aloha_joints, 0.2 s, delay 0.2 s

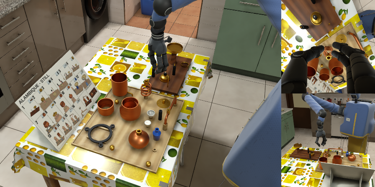R joints 119 26 -117 108 -70 22 5, 721 -83 186, -3 -1 -100, -96 27 2, 23, tips 0 -23 176, 15 22 178, -15 22 178. Torso joints 580. Base. Camera -27 792 1046, 52 -53 -67, -71 -71 0
[2.073, 0.447, -2.036, 1.884, -1.226, 0.376, 0.088, 0.15, 0.000, -0.023, 0.176, 0.015, 0.022, 0.178, -0.015, 0.022, 0.178, 0.580, 0.000, 0.000, 0.000]

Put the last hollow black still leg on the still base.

[2.048, 0.428, -1.956, 1.973, -1.245, 0.350, 0.480, 0.15, 0.000, -0.023, 0.176, 0.015, 0.022, 0.178, -0.015, 0.022, 0.178, 0.580, 0.000, 0.000, 0.000]
